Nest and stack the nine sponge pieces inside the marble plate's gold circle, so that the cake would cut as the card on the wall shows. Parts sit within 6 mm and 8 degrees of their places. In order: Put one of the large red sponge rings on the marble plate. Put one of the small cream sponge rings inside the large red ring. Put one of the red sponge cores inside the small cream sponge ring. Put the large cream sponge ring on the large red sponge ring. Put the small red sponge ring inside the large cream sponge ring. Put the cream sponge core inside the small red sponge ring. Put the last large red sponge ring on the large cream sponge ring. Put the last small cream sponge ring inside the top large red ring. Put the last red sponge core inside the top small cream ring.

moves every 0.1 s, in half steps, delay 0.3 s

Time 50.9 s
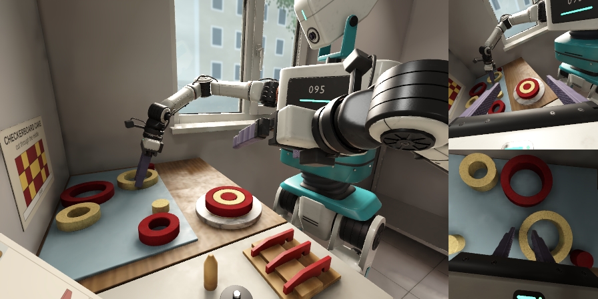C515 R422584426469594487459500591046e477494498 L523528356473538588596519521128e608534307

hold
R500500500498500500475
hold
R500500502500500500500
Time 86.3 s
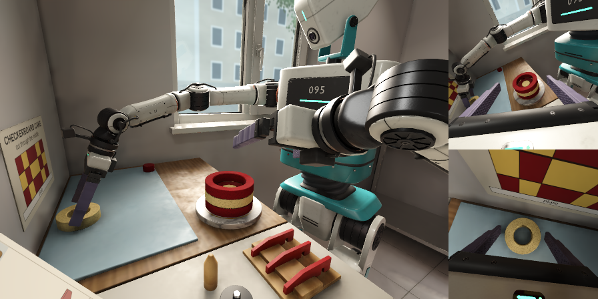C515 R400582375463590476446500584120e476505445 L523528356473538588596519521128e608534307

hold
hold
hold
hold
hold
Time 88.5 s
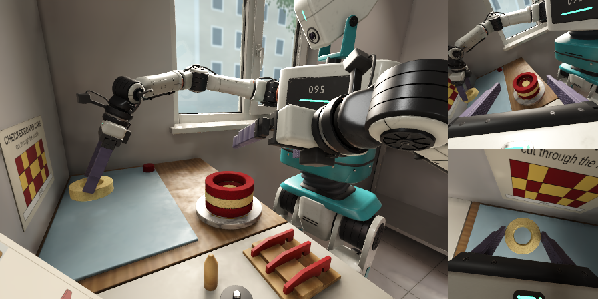C515 R411561378462590477449500586098e473487460 L523528356473538588596519521128e608534307

R608496524502508498500
R608500524500508498500
R606502526500508498500e508478511
R606502526502508498500e508476501
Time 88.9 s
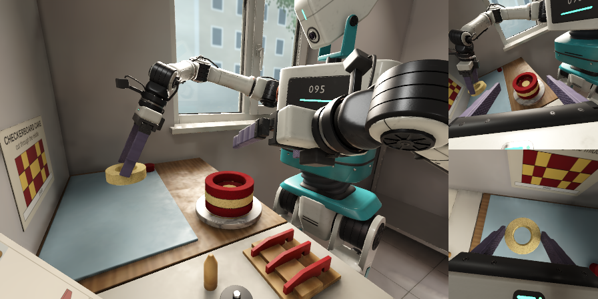C515 R436552383460589480455500589098e474479469 L523528356473538588596519521128e608534307

R610502523502508498500e509480489
R610502523502508498500e507480481
R608500524502508498500e508478473
R608500526502508498500e511476464
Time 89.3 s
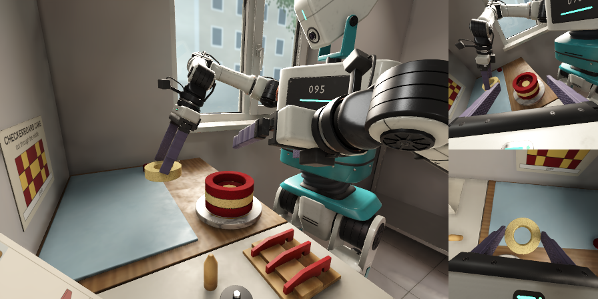C515 R459551388459589482460500592098e476474472 L523528356473538588596519521128e608534307

R606502524502508498500e516476453
R602502522502508498500
R583504517502506498500
R560506514502504498500
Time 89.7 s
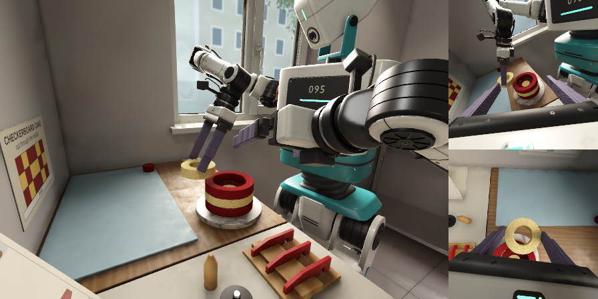C515 R483551393458590485466500594098e478469467 L523528356473538588596519521128e608534307

R535512507
R514516502
R504514499500500500500
R500510500
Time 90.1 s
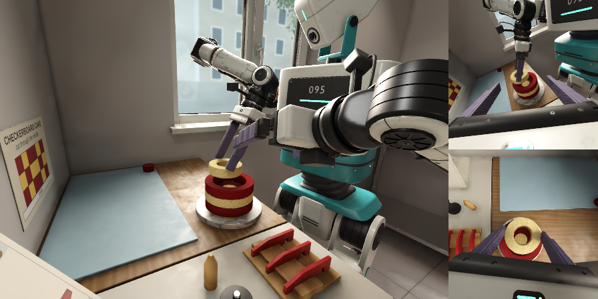C515 R501552397458590487470500595098e481465457 L523528356473538588596519521128e608534307

R500506500
hold
hold
hold
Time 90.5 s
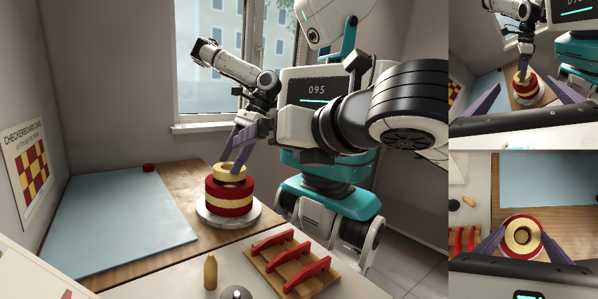C515 R503555397458590487471500596098e481466454 L523528356473538588596519521128e608534307

R500502500
R502504500
R502512502
R502520502
R502526500
R500526500
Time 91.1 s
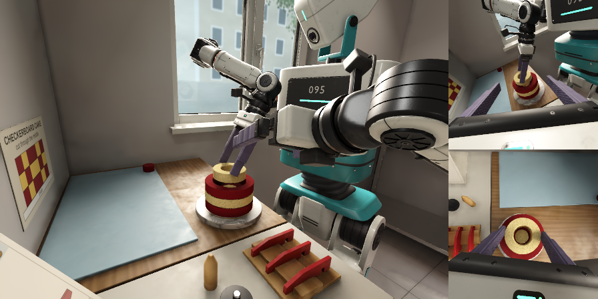C515 R503556397458590487471500596098e481467453 L523528356473538588596519521128e608534307

R500520500
R500514500e501502494
hold
R500500500500500500509
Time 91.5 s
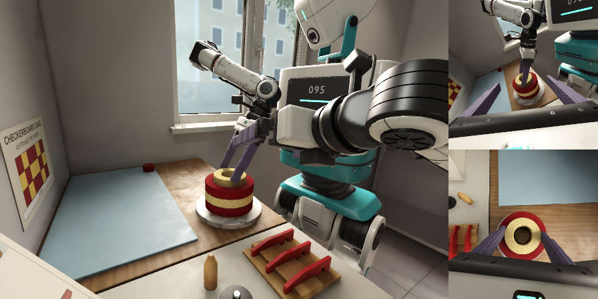C515 R504561397458590487471500596098e480470451 L523528356473538588596519521128e608534307

R500500500
hold
hold
hold
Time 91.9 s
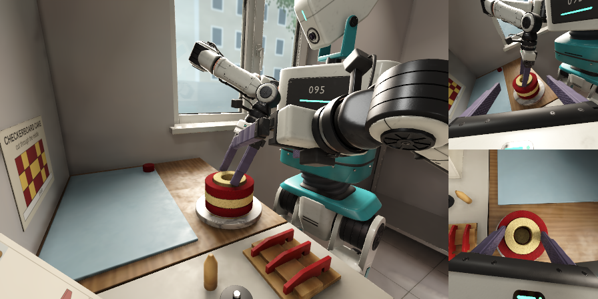C515 R504563397458590487471500596098e480470450 L523528356473538588596519521128e608534307

hold
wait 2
R500492500
R496484503500502500463
R486474514
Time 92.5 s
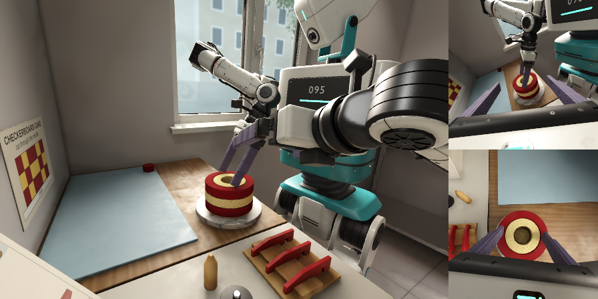C515 R504563397458590487471500596107e480470450 L523528356473538588596519521128e608534307

R469468526500504498500
R445476544499508496500
R429490560501510496500e483512613
R420498567502510498500e490520620
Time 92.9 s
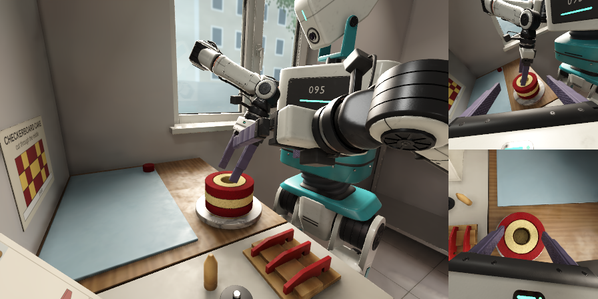C515 R502559398458590488471500596092e480469454 L523528356473538588596519521128e608534307

R416500568502512498500e497532624
R415500570502512498500e508538620
R415502570502512498500e515544613
R415500570500512498500e526542601
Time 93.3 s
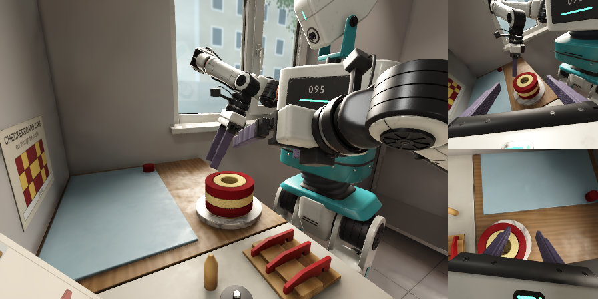C515 R488556411460591490478501598070e477471478 L523528356473538588596519521128e608534307

R415500570500512498500e529554591
R415500570502512498500e528558575
R415500570504512497500
R414498568502512498500
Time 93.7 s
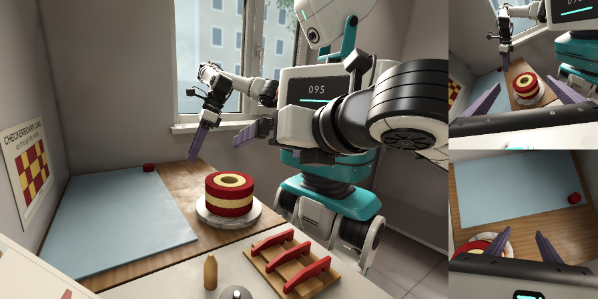C515 R469556427462592494487501599070e482481504 L523528356473538588596519521128e608534307

R415500570502512498500
R415506570502512498500
R414512568500512498500
R418524568500512498500
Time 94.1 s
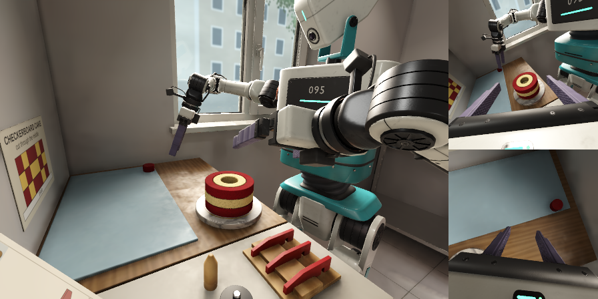C515 R451556443465594497495501600070e489492518 L523528356473538588596519521128e608534307

R420534565502512500500
R424540561502510500500
R431542554502508498500
R449542539500508500500
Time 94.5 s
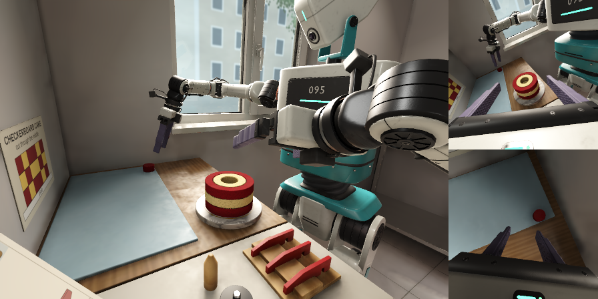C515 R432560459468595500504501600070e492497523 L523528356473538588596519521128e608534307

R469542522
R487534508500502502500
R496524501
R500512498
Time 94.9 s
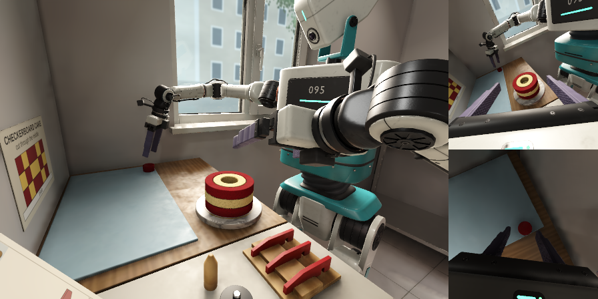C515 R418569471470595503511500599070e491498522 L523528356473538588596519521128e608534307

hold
hold
hold
R494504499
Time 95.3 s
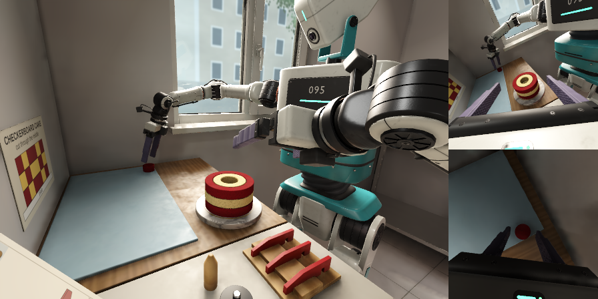C515 R416575472469595504512500599070e491498521 L523528356473538588596519521128e608534307

R490508499
R490518501
R492528501
R496528501
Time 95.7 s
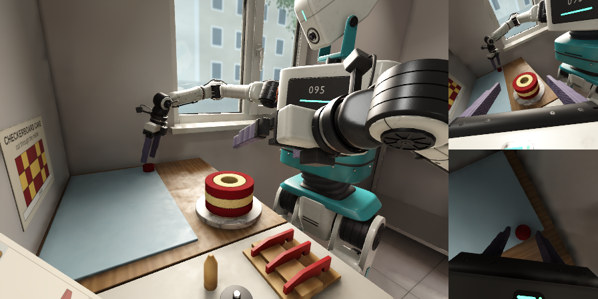C515 R416575472469595504512500599070e490498521 L523528356473538588596519521128e608534307

R498522498
R500514500
R500506500
hold
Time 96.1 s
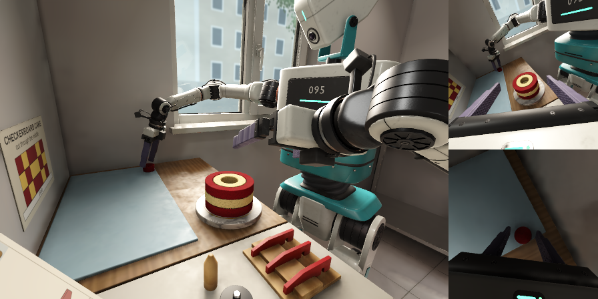C515 R414581472469595504512500599070e489498519 L523528356473538588596519521128e608534307

hold
R500500500500500500476
hold
hold
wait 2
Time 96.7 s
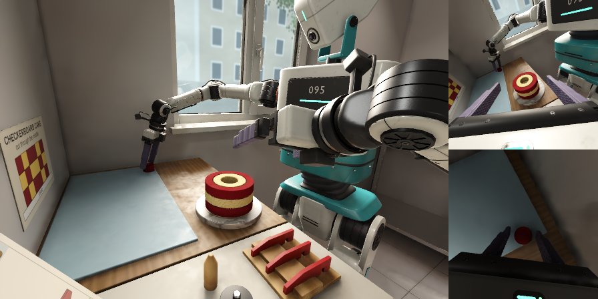C515 R414582472469595504512500599070e489498519 L523528356473538588596519521128e608534307

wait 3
R500494500
R500486500
R500466498
R503448495500498500500
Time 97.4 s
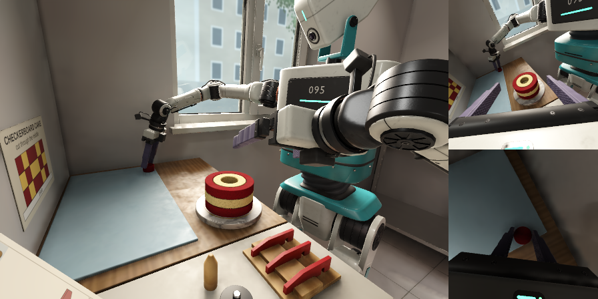C515 R414582472469595504512500599049e489498519 L523528356473538588596519521128e608534307

R516436488500496498500
R531432476500492500500
R551434459502488500500
R565436447502484498500
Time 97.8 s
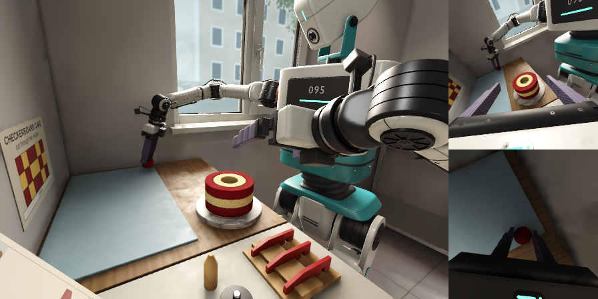C515 R414575472469595503512500599049e490498520 L523528356473538588596519521128e608534307

R573442440500480498500
R576452437500480498500
R580468435500478498500
R583484430500478498500
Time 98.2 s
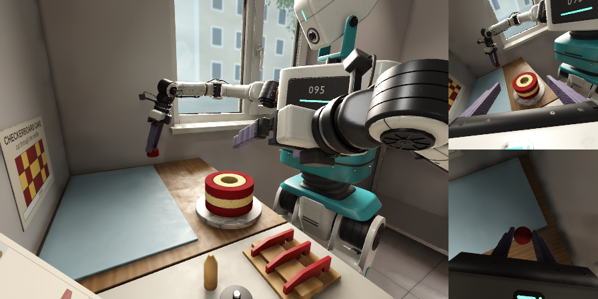C515 R423562465468595501504500600049e491497522 L523528356473538588596519521128e608534307

R587494428500478498500
R587500428500476498500e482476474
R587502430500476498500
R587500428500478498500
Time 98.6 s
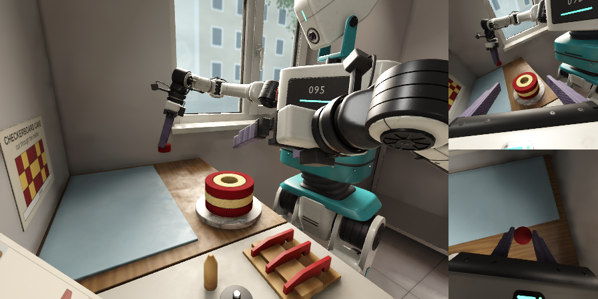C515 R442552449469595496486500599049e490495521 L523528356473538588596519521128e608534307

R587502428500478498500
R587502430500476498500
R587500430498476498500e475464435
R587500430498476500500
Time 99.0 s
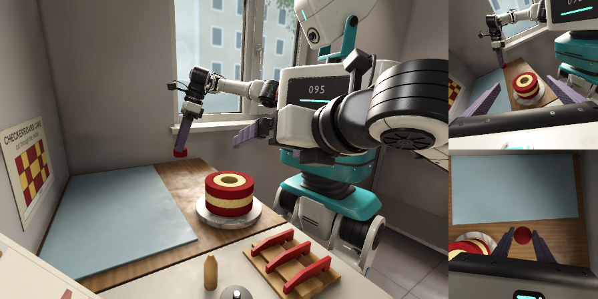C515 R461552432470595491469499595049e485490513 L523528356473538588596519521128e608534307

R585500430500476500500
R585500430500478498500
R584500432500478498500e491466402
R578502437498478498500
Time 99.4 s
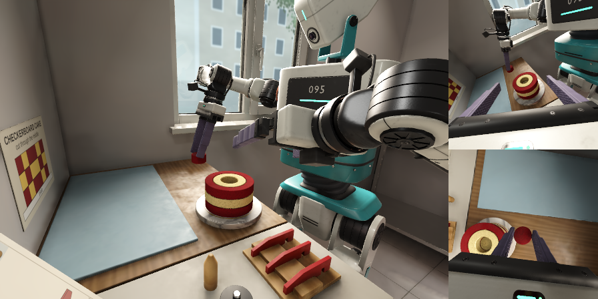C515 R480552416472595486453499588049e479482498 L523528356473538588596519521128e608534307

R560502449498484498500
R540506466500490498500
R518510483
R505514495498498500500
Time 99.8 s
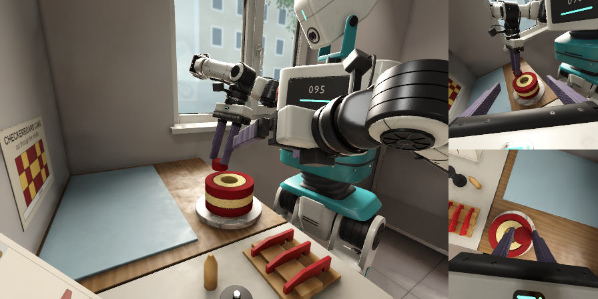C515 R498552401475595481438499579049e476475476 L523528356473538588596519521128e608534307

R500512500
R500508500
R500504500
hold
